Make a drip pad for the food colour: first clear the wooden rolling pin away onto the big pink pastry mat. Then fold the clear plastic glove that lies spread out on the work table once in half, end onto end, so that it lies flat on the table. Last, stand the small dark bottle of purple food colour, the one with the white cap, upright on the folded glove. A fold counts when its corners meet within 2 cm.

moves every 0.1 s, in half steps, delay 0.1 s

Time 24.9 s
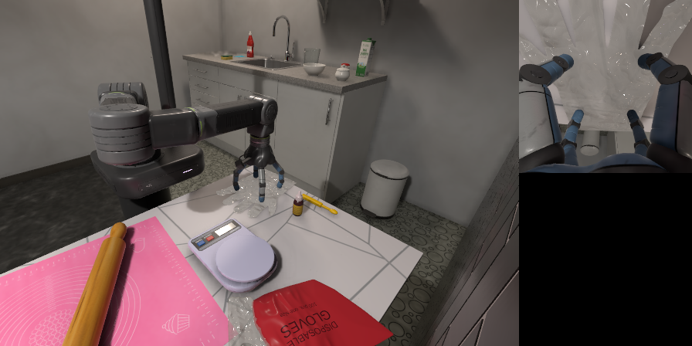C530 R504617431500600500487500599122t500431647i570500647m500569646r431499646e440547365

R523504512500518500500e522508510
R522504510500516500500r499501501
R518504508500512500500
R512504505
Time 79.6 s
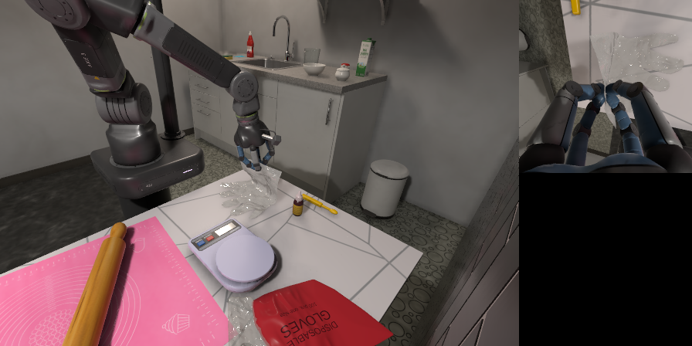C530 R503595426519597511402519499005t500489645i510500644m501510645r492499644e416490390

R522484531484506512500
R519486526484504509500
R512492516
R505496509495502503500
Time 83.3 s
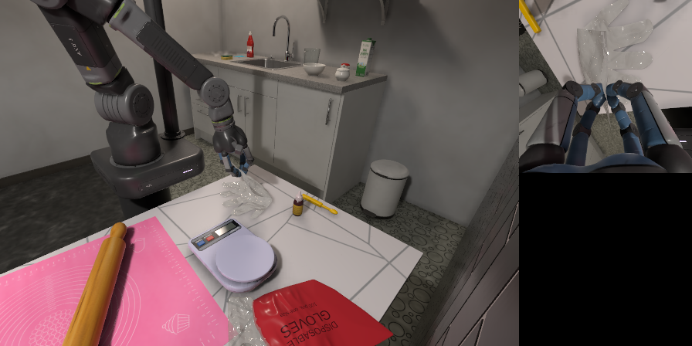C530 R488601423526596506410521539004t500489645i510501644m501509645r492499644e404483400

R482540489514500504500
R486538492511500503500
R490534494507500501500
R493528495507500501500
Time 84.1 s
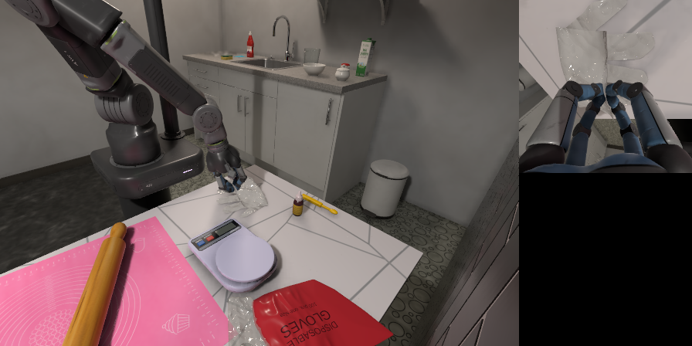C530 R484612420523596517410514541004t500489645i510501644m501509645r492499644e406489390

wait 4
Ri495499498
Rt500501499i498499499m499499498r500501499
Rt500496501i504499501m499505501r494501501
Rt500493502i509499503m499509502r490501503
Rt500493502i509500503m500509503r490501503
Rm500506502
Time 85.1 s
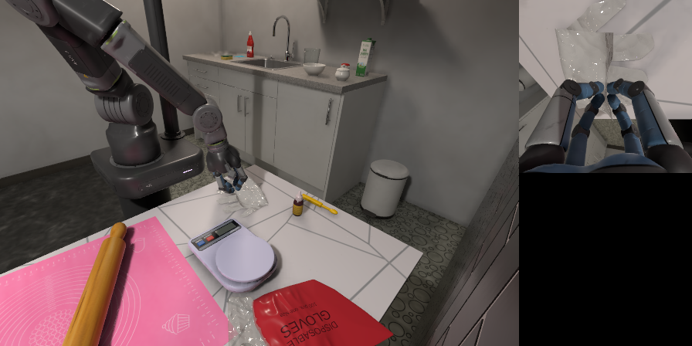C530 R484612420523596517410514541017t500483646i516500646m500516646r484500646e406489390

Ri503500500
Ri501500500m500501500r499500500
R499500498t500499500i501500500m500501500r499500500
R494502497496500505500i501500500
R485502494493500511500t500498500i502500500m500502500r498500500
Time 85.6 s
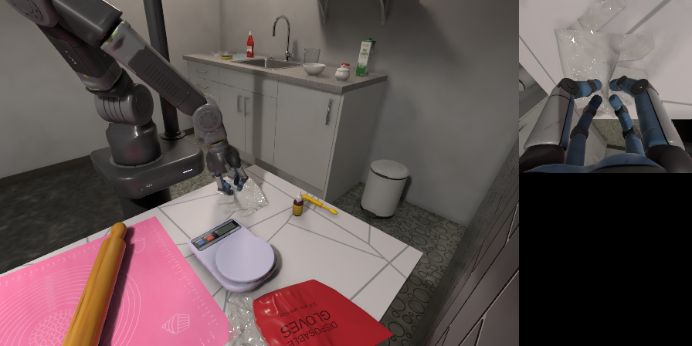C530 R484612420523596517410514541023t500481647i519500647m500519647r481500647e405489390

R478502494489498518500t500498500i503500500m500503500r498500500
R475498493489498520500t500498500e519482526
R475490493487498521500t500493500i507500500m500507500r493500500e517480530
R478480494485500522500t500488500i512500500m500512500r488500500
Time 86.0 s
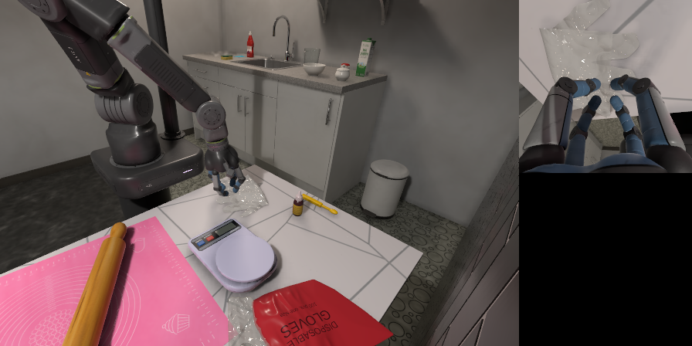C530 R480612419513599511408508539027t500478647i522500647m500522647r479500647e408487393

R489462497484504521500t500484500i516500500m500516500r483500500
R505446504485506518500t500483500i518500500m500518500r481500500
R525442511490508510500t500482500i519500500m500519500r481500500
R540446518494506506500t500482500i519500500m500519500r481500500
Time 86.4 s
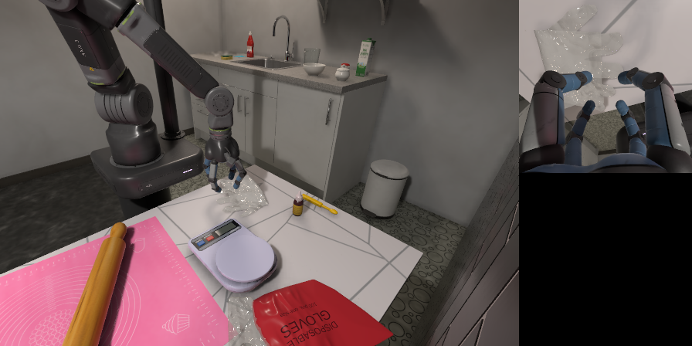C530 R478605418502600501409501541063t500460647i539500647m500539647r461500647e410483400

R551454524499506503500t500482500i520500500m500519500r481500500
R554460527t500483500i519500500m500519500r481500500
R551468524500504500500
R541474520
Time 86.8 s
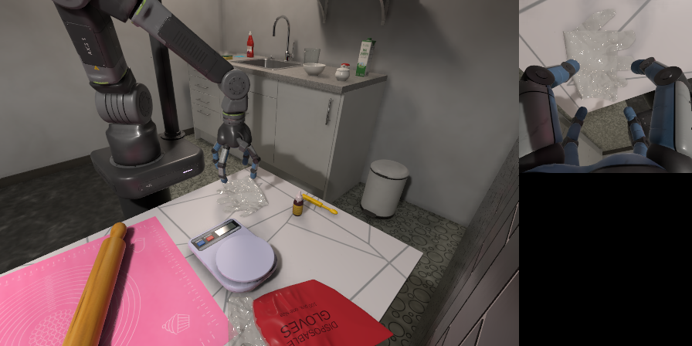C530 R487597422500600500410500544107t500438647i561500647m500561647r439500647e413482402

R526484513500502500500m500503499
hold
hold
hold
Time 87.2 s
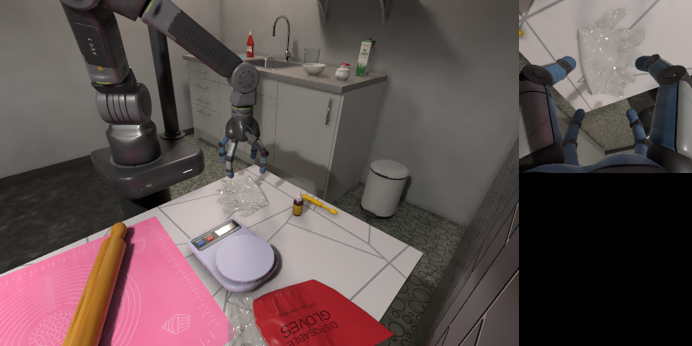C530 R491594425500600500411500545115t500435647i566500647m500566647r434500647e417482402

R502506487507512501500t500504500i498500500m500497500r502500500e498514471
R503512477514522501500t500510500i492500500m500491500r507500500e494530446
R505518465523532503500t500513500i489500500m500487501r511500500
R505520465524536502500t500509500i489500500m500488501r511500500
R506522462527538503500i489500500m500488500r511500500e485544437
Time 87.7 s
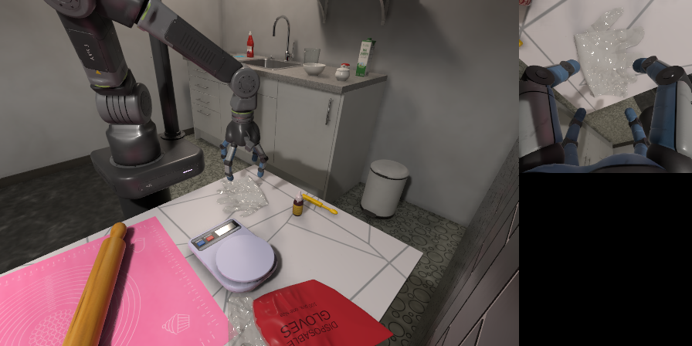C530 R492596422499600507416496554100t500443647i560500647m500559647r440500647e416486395

R506522462526538501500t500502500i488500500m500488500r511500500e480552433
R505522465527536503500t500503500i488500500m500488500r512500500e478554432
R504522466524536502500t500507500i488500500m500488500r512500500e474556439
R505522472523534503500t500512500i488500500m500487500r513500500e475556443
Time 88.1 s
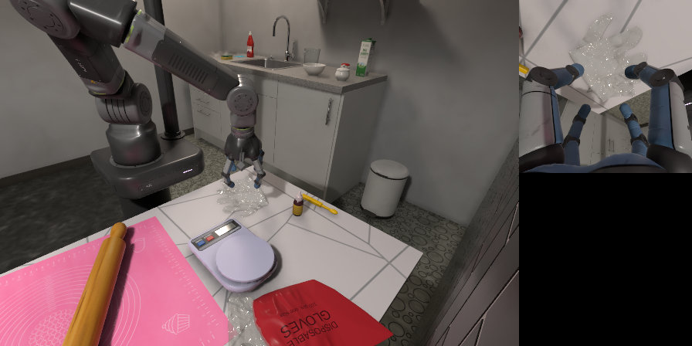C530 R493599416501597523431484570081t500448647i546500647m500545647r453500647e413495384

R504520475520532503500t500512500i493500500m500494500r511500500e476550454
R504520479514520501500t500513500i494500500m500494500r506500500e486534471
R504518482t500504498i494500498m500493498r506500498e496518484
R504518486502502499500t500513496i479500493m500479493r520500493e502512492
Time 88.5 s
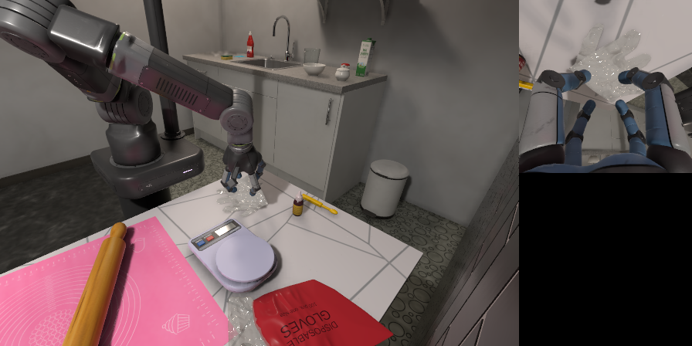C530 R494603411505594535445474579057t500462647i536500647m500535647r465500647e410503376

R501518490t500503499i497500499m500497499r504500499
R502518492t500511497i489500496m500489496r512500496
R501520493t500497502i509500503m500511503r490500503
R503520494i507500503
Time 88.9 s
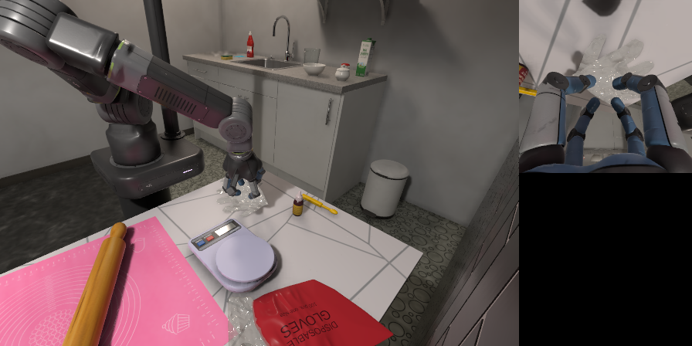C530 R494607409506593536446473580034t500472644i524500643m500522643r477500643e411506374

R503522494m500510503
R503520494
R502520495
hold
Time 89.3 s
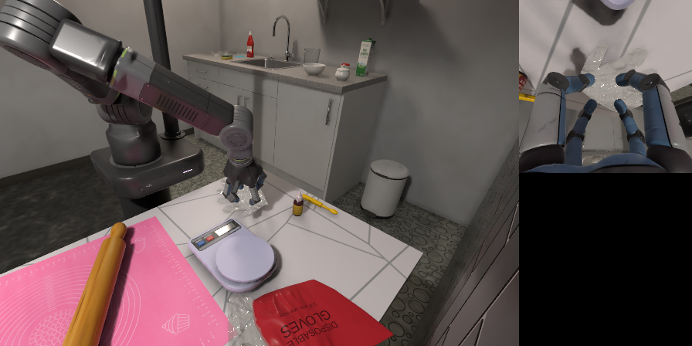C530 R495610408506593536446473580048t500468646i532500647m500532646r468500646e412507373

hold
hold
hold
R498506497500502500500
R497512495
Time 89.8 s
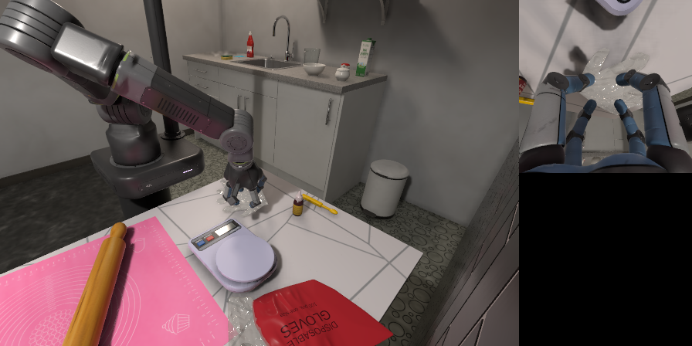C530 R495611408506593535446473580049t500467647i532500647m500532646r467500646e412508372

R497516495500504500500
R499514498
R499512498
R500510500
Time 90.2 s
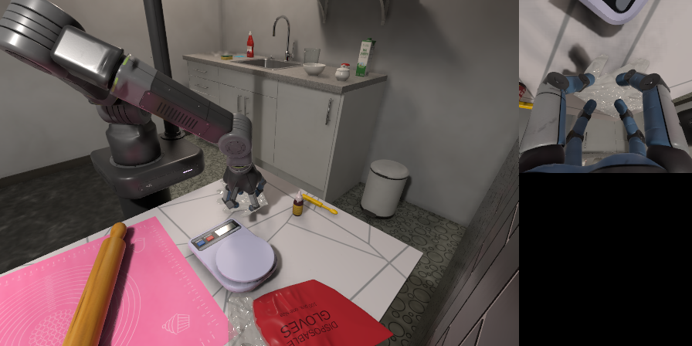C530 R494614407507593535447473581049t500467647i532500647m500532646r467500646e412508372

R500508500
hold
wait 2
R498502504t500496501i503500500m500503500r498500500
R496502505t500494501i504500500r497500500
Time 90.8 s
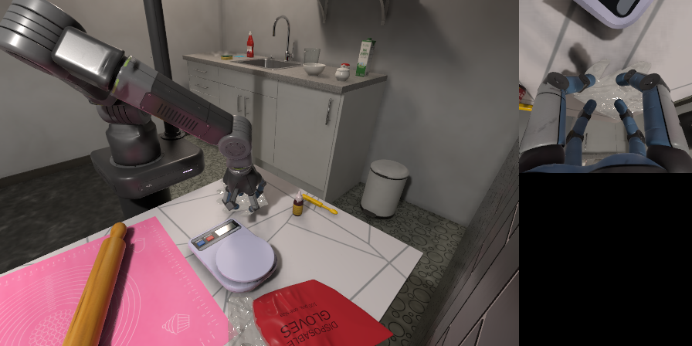C530 R494615407507593535447474581048t500469646i532500647m500532646r467500646e413509372

R495502507502500499500t500492501i504500500m500504500r496500500
R495502507t500493501
Rt500490501i504500500m500504500r496500500
R496502505i504500500
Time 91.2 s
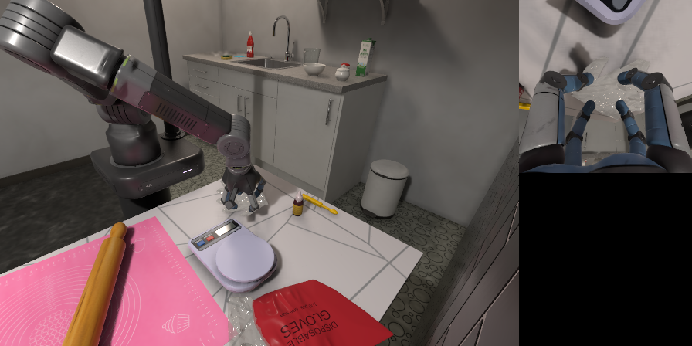C530 R494614408508593535447474581055t500465646i535500647m500536646r464500646e412508372

R496502505t500489501i505500500m500505500r496500500
R496502505t500489501i505500500
R498502504500500500500i504500500
Rt500491502i503500500m500501500
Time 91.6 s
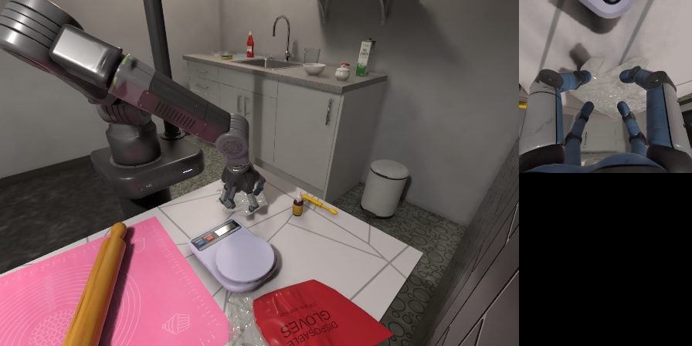C530 R493614409508593535447474581065t500460646i540500647m500540647r460500646e412508372

hold
Rt500500501i495500499m500495499r505500499
Rt500506499i487500497m500488497r512500497
Rt500512497i481500495m500481495r518500495
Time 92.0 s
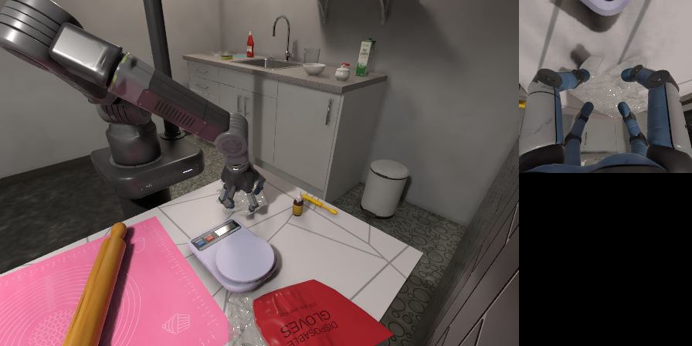C530 R493614409508593535447474581067t500458646i541500646m500541646r460500646e411507373

Rt500510498i487500497m500487497r512500497
R500500500501500502500t500495502i510500503m500510503r490500503
R502498499502500508500i515500504m500515504r485500504
R503496498502500512500t500495502i511500503m500511503r489500503
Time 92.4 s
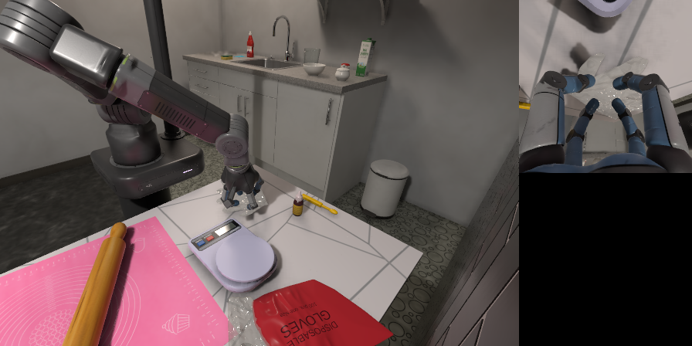C530 R493615409508593535447474581044t500467645i527500644m500527644r473500643e412508372

R505498497504500516500t500497501i504500501m500504501r496500501
R505498497505500518500t500500501i498500500m500498500r502500500
R506500494503500514500t500505499i491500498m500491498r509500498
R506502494t500511496i482500494m500482494r518500494
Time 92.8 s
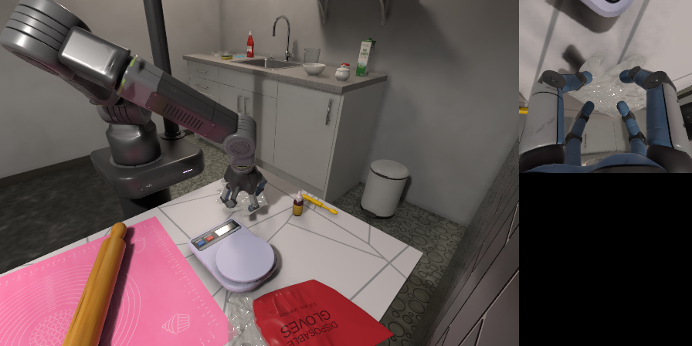C530 R494614408500593537450468580059t500463646i539500647m500539647r461500647e416509372

R503504494500500504500t500521492i470500488m500470488r529500488
R504502495502500503500t500521491i471500487m500471487r528500487
R503502494501500502500t500493504i509500505m500509505r491500505
R503502494499500498500t500487507
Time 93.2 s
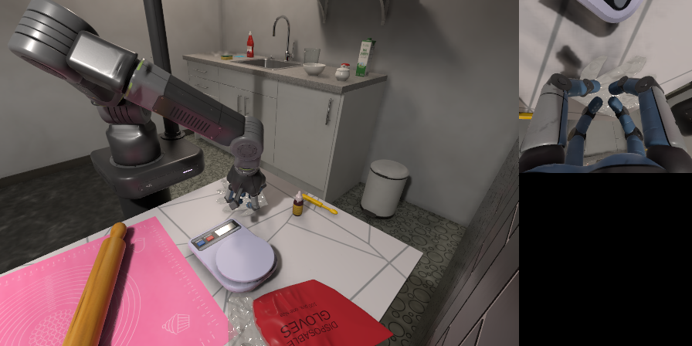C530 R494614407496592538451465580014t500482640i512500637m500512637r487500637e418511371

R502504495496500489500t500486507
R497504499495500480500i509500503
R496506500495500475500t500497501r497500501
R496506500494500478500
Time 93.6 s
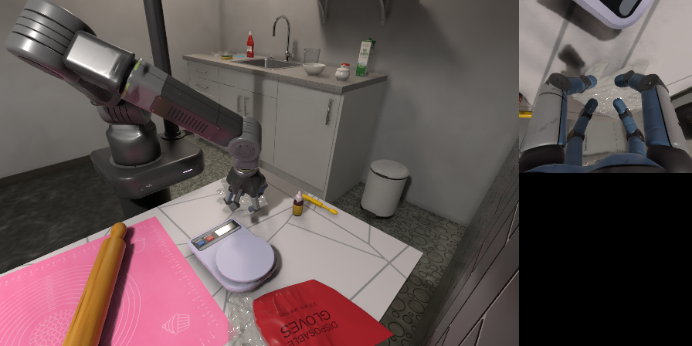C530 R495615406501593536449469580043t500471646i530500646m500530646r470500646e416510371

R498504501497500486500t500496501
hold
Rt500496502
hold
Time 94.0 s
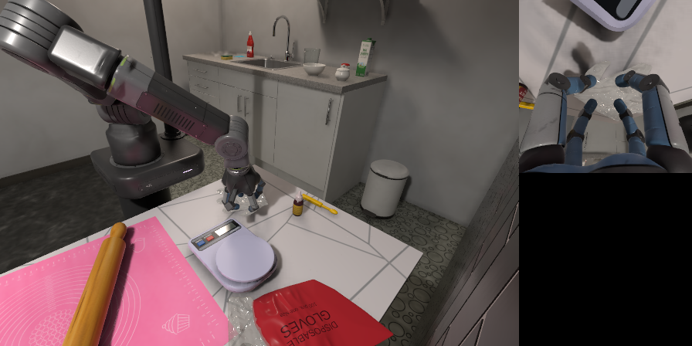C530 R494615406510593534446476581045t500470646i530501646m500531647r469500646e411508372

Rt500496502i502499501
Rt500494501i504499501m500502500r498500500
R499504503t500493501
R498504504t500492501i505499501m500502500r498500500
R496502505t500491501i507499501m500503500r497500500
R496502505t500491501i508500501
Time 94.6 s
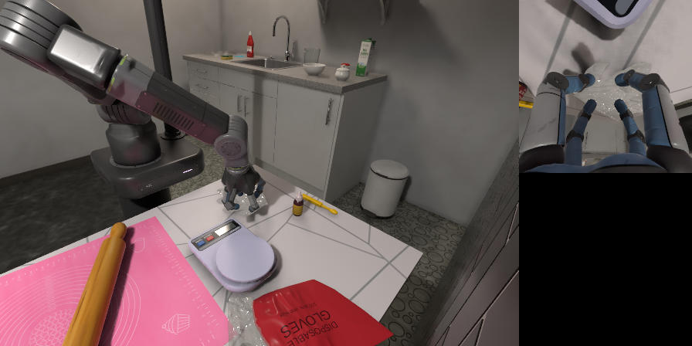C530 R494615407510593534446476581049t500467646i531499646m500533647r467500647e411508372

R496502505t500490501i510500501m500504500r496500500
R496504505t500491501i510500501
R496504505t500490501i512500501m500504500r496500500
R496504505m500503500
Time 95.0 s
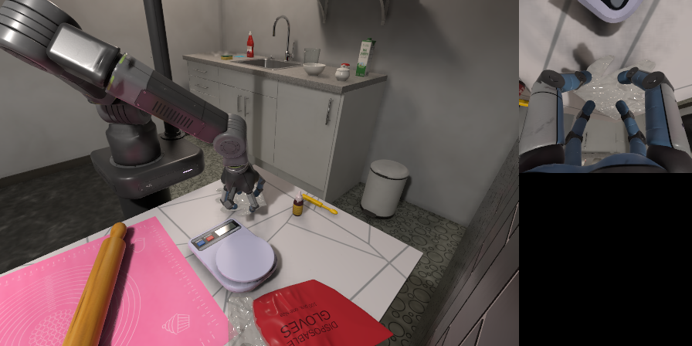C530 R494614408510593534446476581059t500461646i536499646m500537647r463500647e411507373

Ri510501501
Ri509501501
Rt500501500i498501500m500495499r505500499
Rt500508499i488500498m500487497r513500497
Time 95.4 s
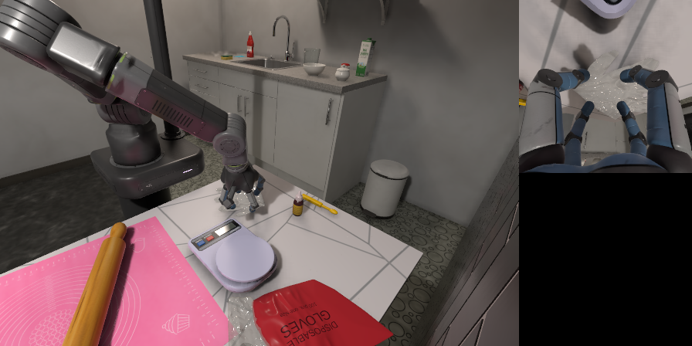C530 R493614408510593534446476581065t500458646i540500646m500539647r461500647e411507373

Rt500515496i479500494m500479493r521500493
Rt500516496i478500493m500480493r520500493
Rt500495502i509500503m500511503r489500503
Ri516500505
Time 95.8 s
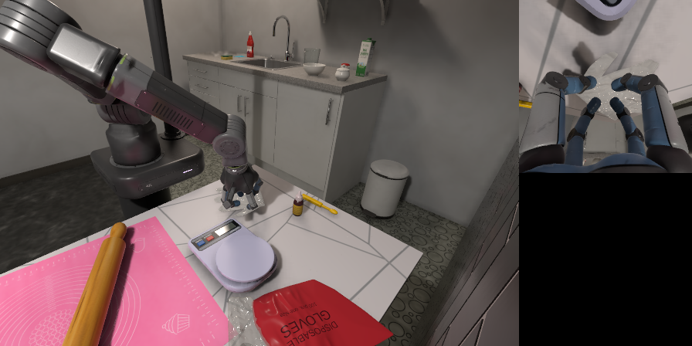C530 R493615408510593534446476581030t500473643i521500641m500519641r481500640e411507373

Rt500489503
hold
Rt500495501i506500501m500503500r497500500
Rt500495501
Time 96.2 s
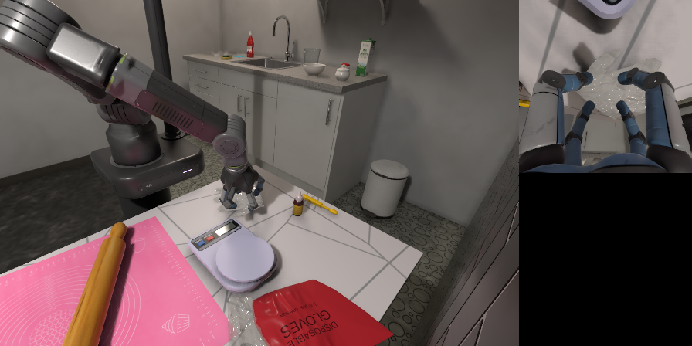C530 R493615408510593534446476581060t500463646i536500646m500539647r461500647e411507373

R499496498t500494501i506500501
R499486498t500494501i506500501
R500476500t500489501i512500501m500506500r494500500
R502470503t500488500i513500500m500512500r488500500
R503476505499508507500t500487500i514500500m500516500r484500500
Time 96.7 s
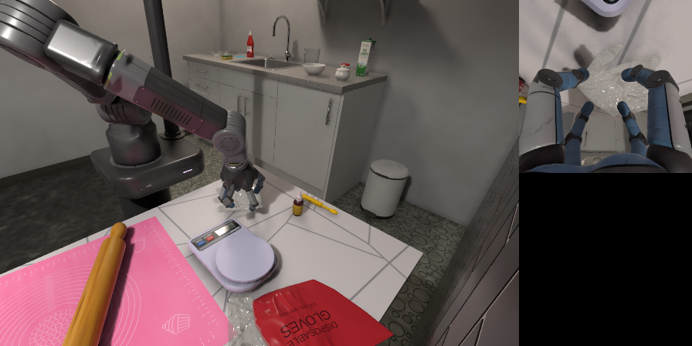C530 R493612408510593534446476581071t500454647i544500647m500541647r459500647e410506373

R506484506499518514500t500490500i511500500m500514500r486500500
R506490506498528522500t500495500
R506492506498534522500i503500500
R507492508499536523500e529488515
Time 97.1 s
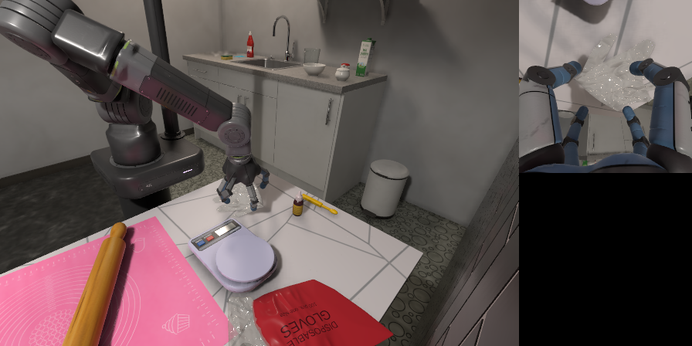C530 R494609409506594533458472587097t500443647i557500647m500556647r444500647e412503376

R507494508498536524500e528500505
R508494509498534524500e529504502
R507496508498534524500e529506502
R507496508498534524500e527508499
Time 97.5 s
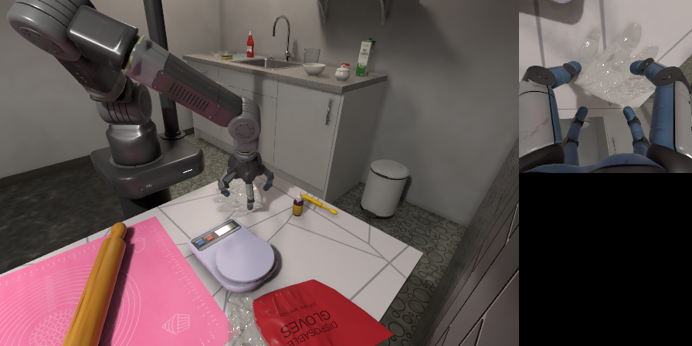C530 R495608410499595531482469594098t500443647i557500647m500557647r443500647e417502378

R508496507499534523500e529510498
R507496508499534526500e530504504
R506498506498534524500e530506504
R506500506498530522500e524510498
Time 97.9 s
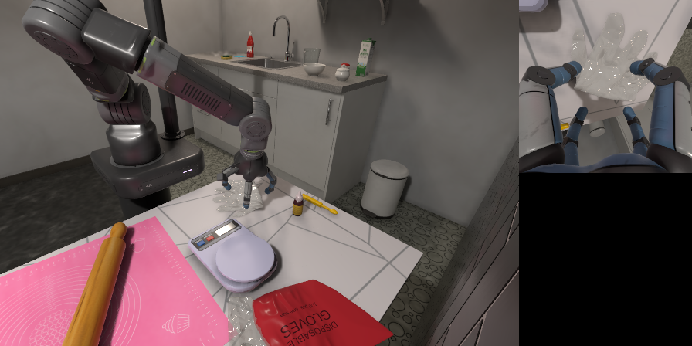C530 R496607412491595531507469595098t500443647i557500647m500557647r443500647e422503378

R506504506499524514500e518516492
R503510505500514509500e513516490
R502516503500506504500e509514492
R500514500
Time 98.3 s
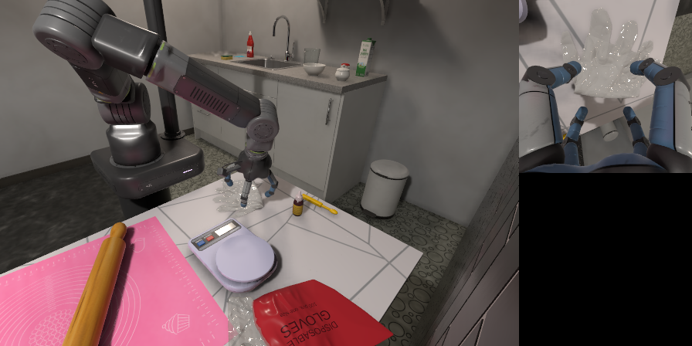C530 R496608413487594532522471593098t500443647i557500647m500557647r443500647e425505377

hold
hold
hold
R500506500501502497500
R500510500502504496500
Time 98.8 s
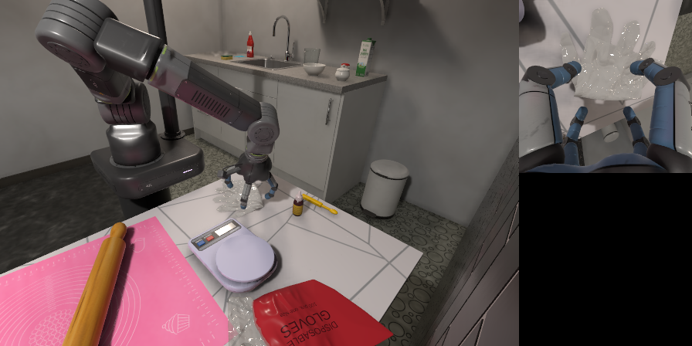C530 R496610413487594532523471593098t500443647i557500647m500557647r443500647e426506376

R499514498502504496500
R499512498502502496500
R500512500
R500510500t500502500i498500500m500497500r503500500
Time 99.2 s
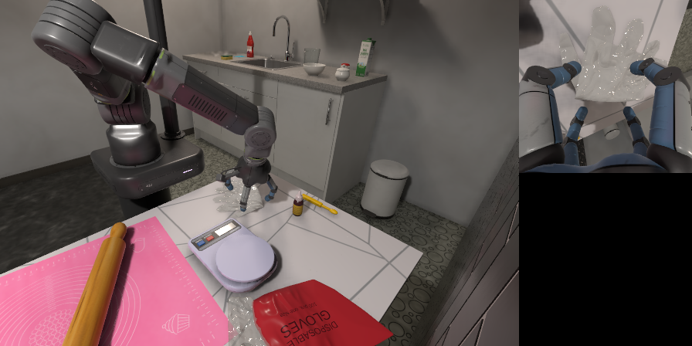C530 R496612413490593534524469592098t500443647i557500647m500557647r443500647e425507376

R499508498499500503500t500504500i494500500m500494500r506500500
R500508496498500504500t500513499i481500498m500481498r519500498
R500508496497498506500t500524496i467500493m500467493r533500493
R497506495498496504500t500528493i463500489m500463489r537500489
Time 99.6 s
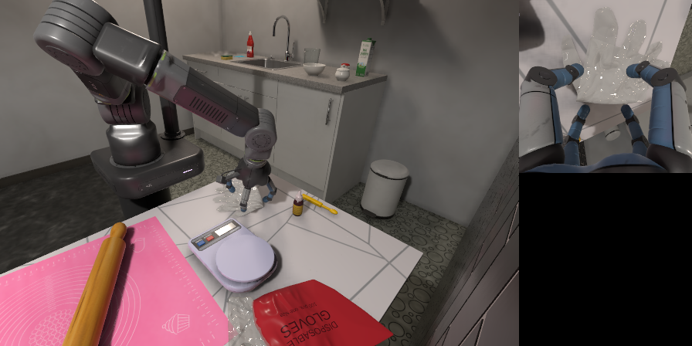C530 R496613412488594533524471592079t500451646i546500646m500546646r454500646e426507375

R499504494498496504500t500496501i507500502m500508502r492500502
R496502493498494504500t500491503i515500505m500516505r484500505
R499502494t500486504i521500506m500521506r479500506
R496502493499494503500t500499501i506500501m500506501r494500501
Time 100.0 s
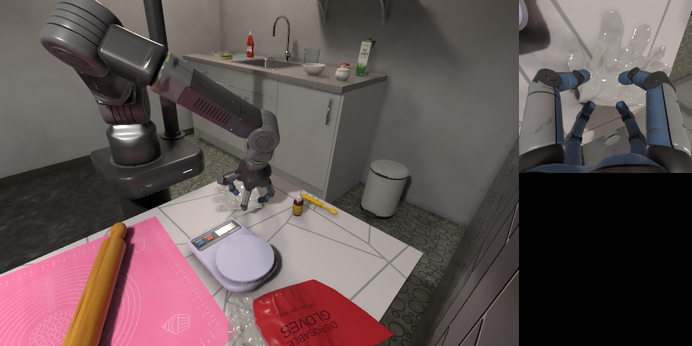C530 R496614411485594531522473594069t500457646i541500646m500542646r458500646e428508376

R496504493498494501500
R496504493498494501500t500502500i497500500m500497500r503500500
R496504493498494501500t500505499i491500498m500491498r509500498
R496504493501494502500t500516495i474500492m500474492r526500492
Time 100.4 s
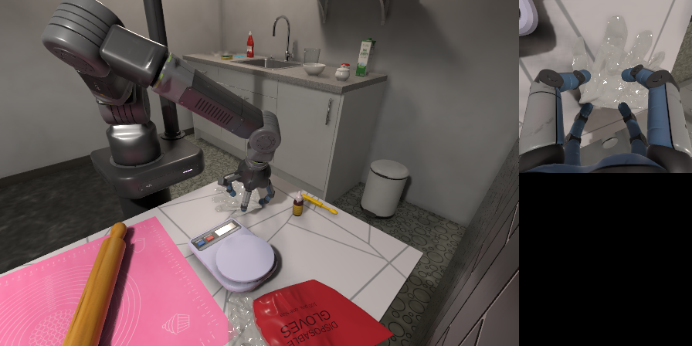C530 R495614410483594529519474595063t500461646i540500646m500540646r460500646e429508376

R497504495501492502500t500527489i461500482m500461482r539500482
R497502495500492500500t500528488i463500481m500463482r537500482
Rt500488505i517500507m500516507r484500507
Ri528500513m500527513r473500513
